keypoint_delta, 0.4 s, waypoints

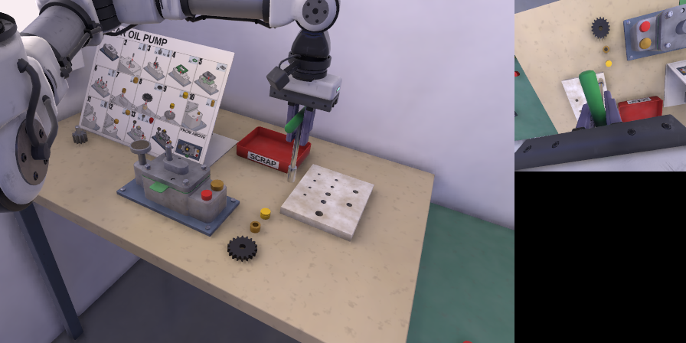R 99 319 569, 1 100 0, -89 1 45, 16. Base. Camera 517, 4 58 81, 100 -7 0

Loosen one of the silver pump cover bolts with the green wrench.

R372475528483500507511499493 B500500500
